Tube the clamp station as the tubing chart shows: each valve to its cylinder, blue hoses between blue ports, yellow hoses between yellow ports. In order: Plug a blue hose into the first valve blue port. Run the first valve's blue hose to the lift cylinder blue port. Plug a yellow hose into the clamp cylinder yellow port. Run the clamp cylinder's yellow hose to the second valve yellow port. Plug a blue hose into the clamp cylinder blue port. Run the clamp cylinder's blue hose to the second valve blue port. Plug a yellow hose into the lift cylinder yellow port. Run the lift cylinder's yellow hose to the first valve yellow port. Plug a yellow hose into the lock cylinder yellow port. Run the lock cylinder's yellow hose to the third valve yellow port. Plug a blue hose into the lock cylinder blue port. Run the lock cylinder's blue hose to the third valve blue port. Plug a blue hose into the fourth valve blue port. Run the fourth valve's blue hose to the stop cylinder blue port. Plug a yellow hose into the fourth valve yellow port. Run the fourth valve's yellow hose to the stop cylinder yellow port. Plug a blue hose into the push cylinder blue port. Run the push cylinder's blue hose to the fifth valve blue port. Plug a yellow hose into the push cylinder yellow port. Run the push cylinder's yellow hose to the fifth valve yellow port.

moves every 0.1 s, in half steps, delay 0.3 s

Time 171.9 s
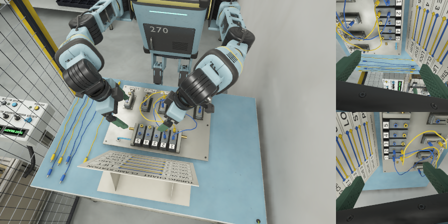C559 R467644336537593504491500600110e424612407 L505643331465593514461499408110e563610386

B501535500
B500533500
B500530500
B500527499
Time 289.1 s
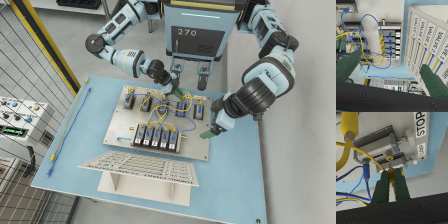C559 R523703395564574478532500595011e417656437 L538644326465593514461499408110e598610381

R498514500500500500500
hold
hold
hold
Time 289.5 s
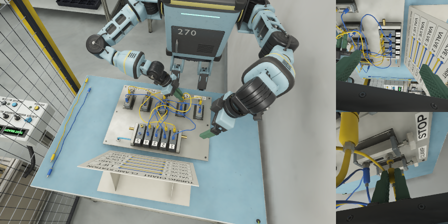C559 R523705395565573478532500595011e417657437 L538644326465593514461499408110e598610381

hold
R500506500
R500498500
R502496500
R504496499
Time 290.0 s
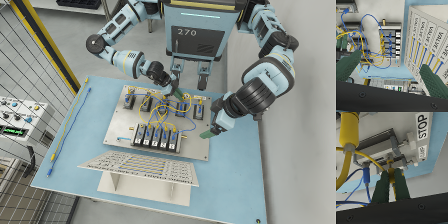C559 R523705395565572478532500595011e417657438 L538644326465593514461499408110e598610381

R502502500
R500506498
R500510500
R500514500
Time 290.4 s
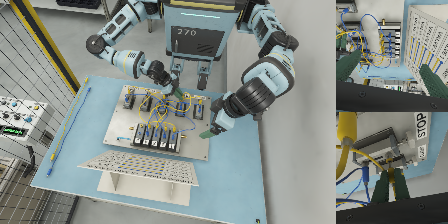C559 R523705395564574478532500595011e417657437 L538644326465593514461499408110e598610381

hold
hold
hold
hold
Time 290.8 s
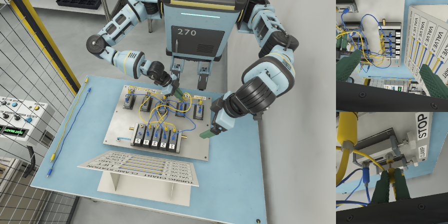C559 R523705395565573478532500595011e417657437 L538644326465593514461499408110e598610381

R500504500
R500494500
R500482500
R500472498
R500480500
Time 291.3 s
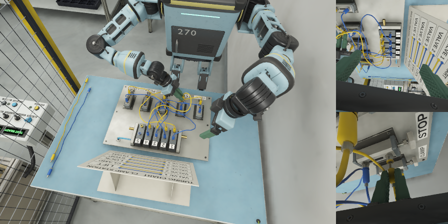C559 R523705395565573478532500595011e417657437 L538644326465593514461499408110e598610381

hold
hold
hold
R502506500
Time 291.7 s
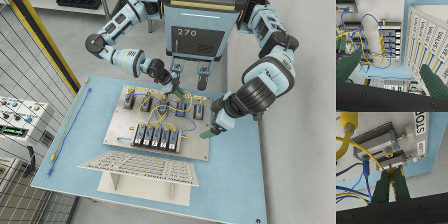C559 R523701395564574478532500595011e417656436 L538644326465593514461499408110e598610381

R504512497
R504516499
R502516500
R500516500
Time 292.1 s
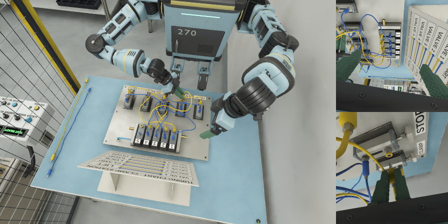C559 R524702395564574478532500595011e417656436 L538644326465593514461499408110e598610381

R500514500
R500512500
R500514500
hold
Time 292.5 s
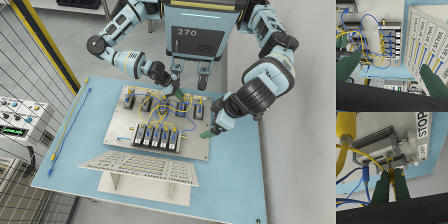C559 R524705395564574478532500595011e418657437 L538644326465593514461499408110e598610381

hold
hold
hold
R500506500
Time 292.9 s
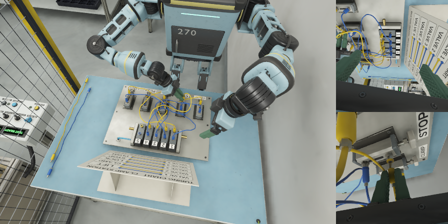C559 R524705395565573478532500595011e418658437 L538644326465593514461499408110e598610381

R498498500
R494496503
R488496504500500500500
R490502503
R496508503
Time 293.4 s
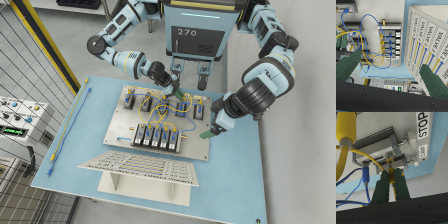C559 R524705395564573478532500595011e418658437 L538644326465593514461499408110e598610380

R500512500
R500514500
hold
hold
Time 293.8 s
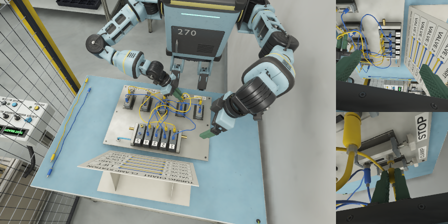C559 R522705395565573478532500595011e416657438 L538644326465593514461499408110e598610381

R502502500
R502490500
R502474500
R500464500
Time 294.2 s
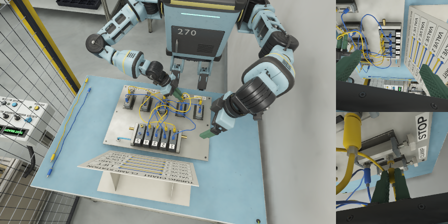C559 R522705395565572478532500595011e416657439 L538644326465593514461499408110e598610381

R500474500
R500490500
hold
hold
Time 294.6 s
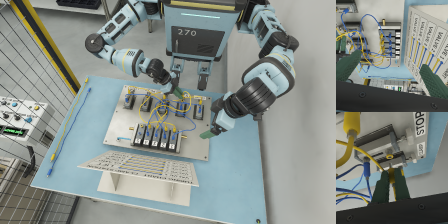C559 R522701395564573478532500595011e416656438 L538644326465593514461499408110e598610381

R500512500
R502524500
R502524502e504506499
R500518500
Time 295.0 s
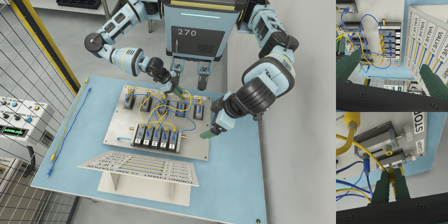C559 R522699395564573478532500595011e416655437 L538644326465593514461499408110e598610381

R500514500
R500516502
R500514500
R500512500
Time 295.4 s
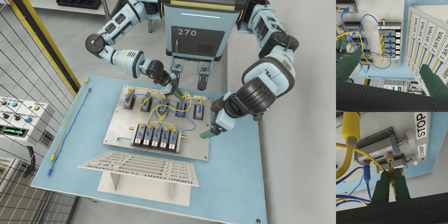C559 R522704395564573478532500595011e416656438 L538644326465593514461499408110e598610381

hold
hold
hold
R500508500
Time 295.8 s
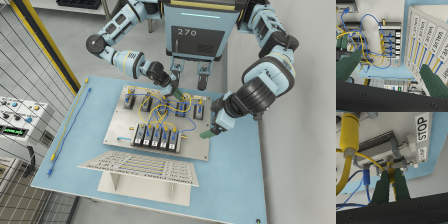C559 R523706395565573478532500595011e417657438 L538644326465593514461499408110e598610381

R500512500
R500516500
R500518500
R500522500
R500524500
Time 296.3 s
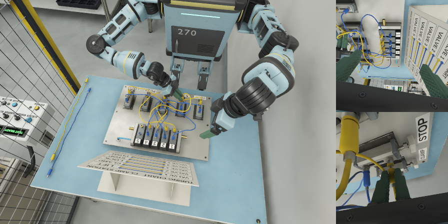C559 R523707395565573478532500595011e417658438 L538644326465593514461499408110e598610381

R500528500
R500526500
R498530500
R498536500
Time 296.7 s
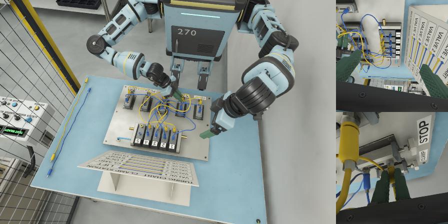C559 R523708395565572478532500595011e417659439 L538644326465593514461499408110e598610381

R500502498503500504500
hold
hold
hold
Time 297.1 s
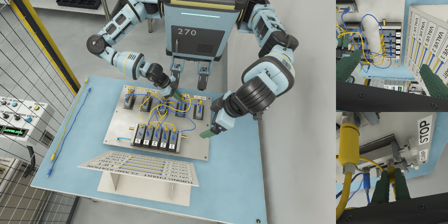C559 R523708395567571477532501595011e417659440 L538644326465593514461499408110e598610381

hold
hold
R498498500502500502500
R498496500
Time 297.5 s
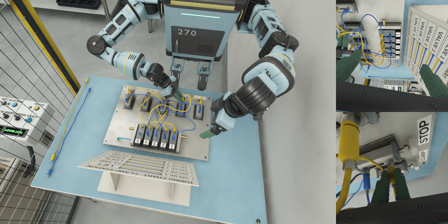C559 R523708395565572478532500595011e417659439 L538644326465593514461499408110e598610381

hold
hold
R500500500
hold
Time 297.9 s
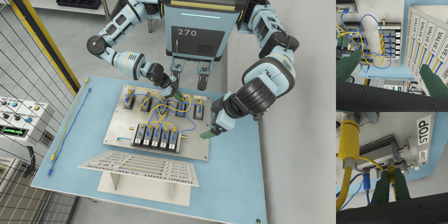C559 R523708395565573479532499595011e417659438 L538644325465593514461499408110e598610381

hold
hold
R498500500500500500517 L500502500
hold
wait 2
